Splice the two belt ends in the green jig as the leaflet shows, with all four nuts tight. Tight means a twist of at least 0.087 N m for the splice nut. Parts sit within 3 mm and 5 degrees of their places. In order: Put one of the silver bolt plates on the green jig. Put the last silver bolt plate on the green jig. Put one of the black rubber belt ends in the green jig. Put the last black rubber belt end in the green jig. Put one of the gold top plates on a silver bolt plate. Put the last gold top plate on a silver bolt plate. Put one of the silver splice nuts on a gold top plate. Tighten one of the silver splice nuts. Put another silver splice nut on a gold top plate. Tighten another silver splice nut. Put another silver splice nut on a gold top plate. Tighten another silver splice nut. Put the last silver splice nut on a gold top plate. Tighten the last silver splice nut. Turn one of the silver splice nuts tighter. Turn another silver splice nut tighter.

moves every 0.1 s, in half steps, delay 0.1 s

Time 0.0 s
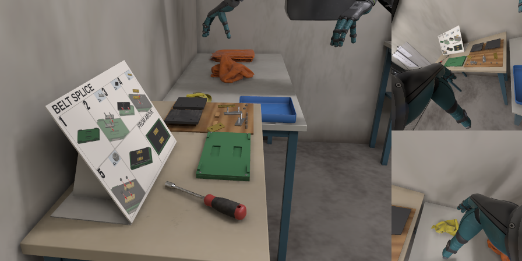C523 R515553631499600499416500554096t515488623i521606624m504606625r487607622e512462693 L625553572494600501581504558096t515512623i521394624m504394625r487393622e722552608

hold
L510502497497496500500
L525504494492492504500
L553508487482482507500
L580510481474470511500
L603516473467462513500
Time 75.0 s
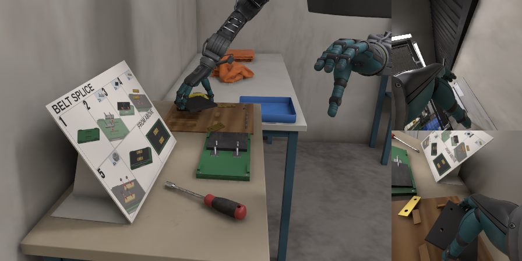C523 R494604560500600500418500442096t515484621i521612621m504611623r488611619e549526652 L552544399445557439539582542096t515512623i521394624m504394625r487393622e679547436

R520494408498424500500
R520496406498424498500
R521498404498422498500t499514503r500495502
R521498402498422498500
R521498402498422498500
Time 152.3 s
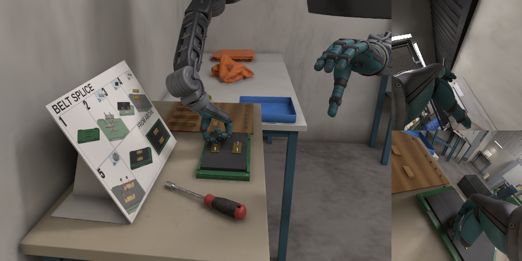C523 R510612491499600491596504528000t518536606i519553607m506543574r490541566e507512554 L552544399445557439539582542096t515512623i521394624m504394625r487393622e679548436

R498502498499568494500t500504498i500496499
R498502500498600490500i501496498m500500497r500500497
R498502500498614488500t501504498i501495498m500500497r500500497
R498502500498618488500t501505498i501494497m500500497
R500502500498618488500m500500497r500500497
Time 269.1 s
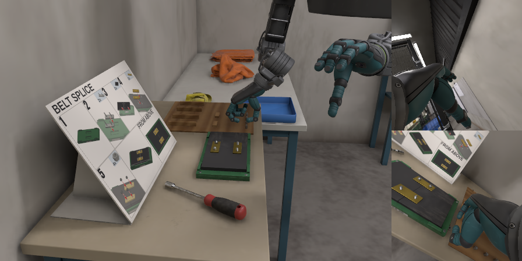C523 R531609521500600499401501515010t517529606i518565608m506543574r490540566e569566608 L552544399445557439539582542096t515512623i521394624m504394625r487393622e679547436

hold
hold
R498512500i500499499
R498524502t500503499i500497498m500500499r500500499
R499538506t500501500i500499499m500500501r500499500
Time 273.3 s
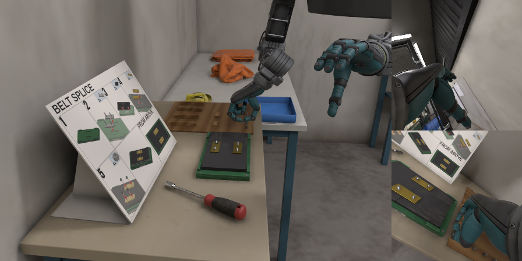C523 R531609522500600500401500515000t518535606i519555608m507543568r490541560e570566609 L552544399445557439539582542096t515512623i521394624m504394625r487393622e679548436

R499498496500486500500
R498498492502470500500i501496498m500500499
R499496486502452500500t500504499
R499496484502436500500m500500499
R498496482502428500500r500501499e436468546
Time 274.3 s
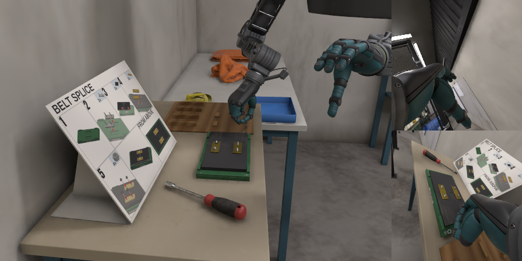C523 R530607516499600502419501441000t518539605i519551606m507545565r490543558e548556622 L552544399445557439539582542096t515512623i521394624m504394625r487393622e679548436

Rt500503501i500499501
Rt500501499i500498499
Rt500502498i500497498m500500498r500500498
R500500500500500500500r500500497
R500500500500494500500t500501499i500499499r500500498
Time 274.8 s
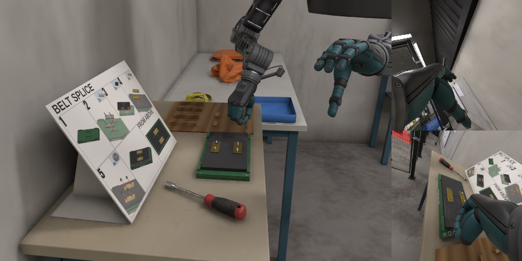C523 R530607514500600502435502424000t517540606i519552608m507543573r490540565e544553623 L552544399445557439539582542096t515512623i521394624m504394625r487393622e679548436

R500500502500484500500t500496501i499505500m499500501r500500501
R501500504500466500500t500491501i498511500m499500502r500500502
R503500504500450500500t500491500i498511500r500500502
R503500504500436498500
R501502504500428498500r500500501
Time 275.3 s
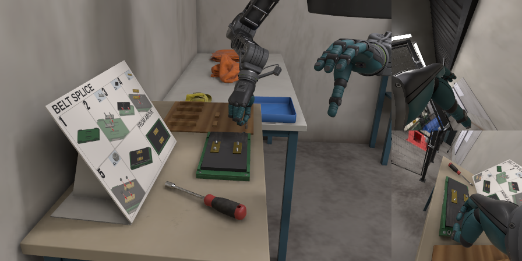C523 R530607514499600502453501412004t517533607i518561607m506543574r490540565e539548625 L552544399445557439539582542096t515512623i521394624m504394625r487393622e679548436

R501502506500424498500i500501500
R501500506500424498500
R503498504500422498500
R501500504500422498500
R503500504499422496500
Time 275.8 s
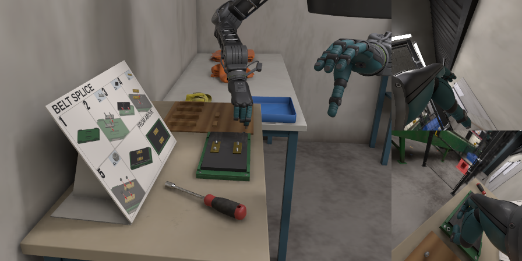C523 R531607515497600501515502401008t517530606i518564608m506543574r490540566e525536625 L552544399445557439539582542096t515512623i521394624m504394625r487393622e679548436

R503500504499422496500
R502500502499420496500
R502500502500420498500
R502498502500422498500
R500498502500422498500e478504441
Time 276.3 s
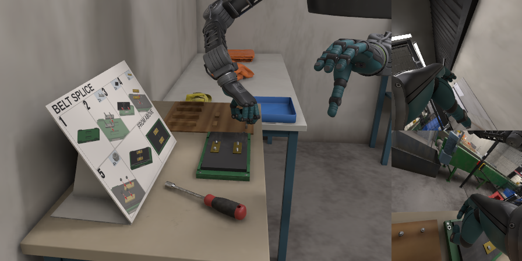C523 R531607515498600500569501428008t517530606i518564608m506543574r490540566e517533615 L552544399445557439539582542096t515512623i521394624m504394625r487393622e679548436

R500500502500426498500
R500500502500432500500
R500502502500446500500
R500500500500462500500
R500500502502480500500
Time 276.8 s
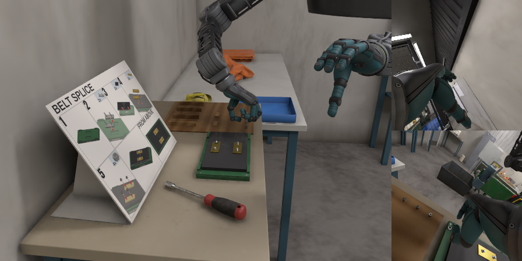C523 R532607515499600498599501486008t517530606i518564608m506543574r490540566e513535602 L552544399445557439539582542096t515512623i521394624m504394625r487393622e679548436

hold
hold
R500510500
R500518500
R500530500
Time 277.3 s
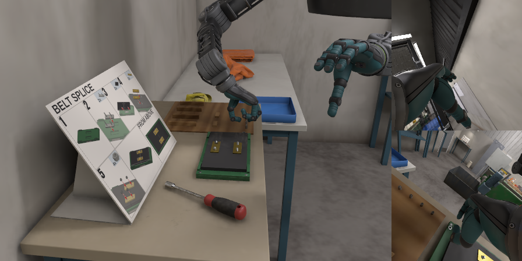C523 R532607516499600499600501495008t517530606i518564608m506543574r490540566e513535599 L552544399445557439539582542096t515512623i521394624m504394625r487393622e679548436

R500536500
R500536500
R502530500
R500522500
R500514500
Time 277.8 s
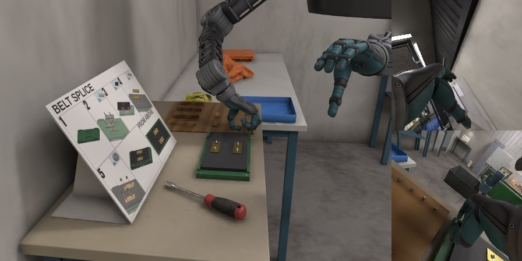C523 R532615516499600499600500495008t517530606i518564608m506543574r490540566e514538597 L552544399445557439539582542096t515512623i521394624m504394625r487393622e679548436

hold
hold
hold
R500500498500506500500t500505500i500495500
R500500498500510500500
R500500500500508500500
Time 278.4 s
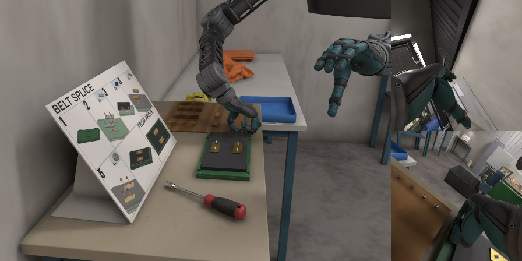C523 R532617515499600499600501494007t517531606i518563608m506543574r490540566e515539597 L552544399445557439539582542096t515512623i521394624m504394625r487393622e679548436

R500500500500504500500i501495500
Ri500495500
Rt500497500i500495500
Rt501499499i500499499
Rt501502499i501498498m500501498r500500498
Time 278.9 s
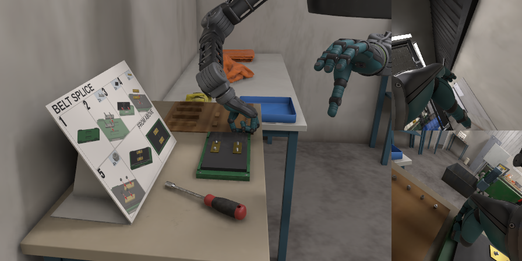C523 R532617515499600499599501490000t517535606i518557608m506543574r490540566e515539598 L552544399445557439539582542096t515512623i521394624m504394625r487393622e679548436

Rt501503499m500500497r500500497
Rt500504499i500497499m500500497
Rm500500497r500500497
Ri500496498m500500497r500500497
Rt500504499i501495498m500500497
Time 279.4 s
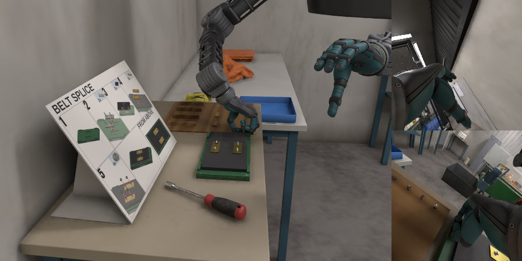C523 R532617515499600499599501490000t518535606i519556608m506543571r490540563e515539598 L552544399445557439539582542096t515512623i521394624m504394625r487393622e679548436

Rm500500497r500500497
Rm500500497
hold
Rt500504498i501495497m500501497r500501498
hold
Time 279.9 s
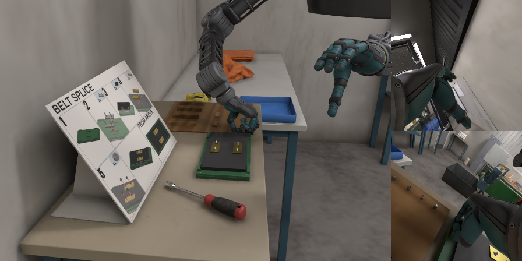C523 R532617515499600499599501490000t518535606i519556608m506544565r490540559e515539598 L552544399445557439539582542096t515512623i521394624m504394625r487393622e679548436

hold
R500498500r500501499
R500490500
R500476500e491486506
R500464500r500501499
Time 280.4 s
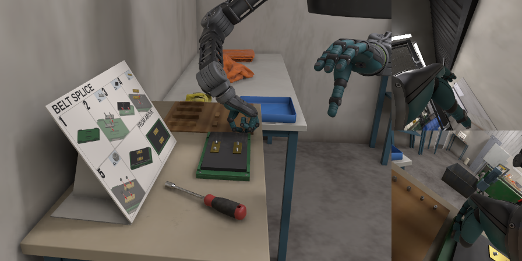C523 R532616515499600499599501490000t518535606i519556608m506545563r490542557e515538598 L552544399445557439539582542096t515512623i521394624m504394625r487393622e679548436

R498462500
R500468500
R500480500
R500492500
hold
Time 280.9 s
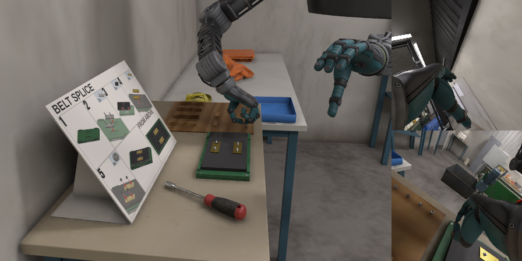C523 R532608515499600499599501490000t518535606i519556608m506545563r490543556e513535600 L552544399445557439539582542096t515512623i521394624m504394625r487393622e679548436

hold
R498498490500492500500
R494496479498480500500
R487494458496466503500
R485492444495452503500
R482490430495440503500
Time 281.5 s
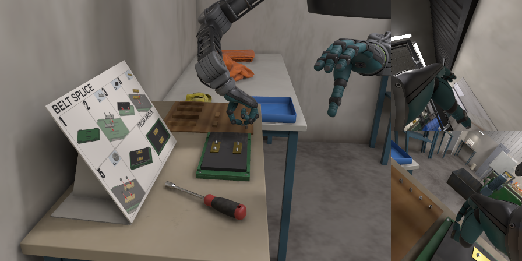C523 R530608510499600497600502506000t518535606i519556608m506545563r490543556e512536594 L552544399445557439539582542096t515512623i521394624m504394625r487393622e679548436

R479490425495434505500
R479492425495436505500e503480383
R480496433495442505500e510478396
R485506448495454503500e514484420
R491514463496468503500
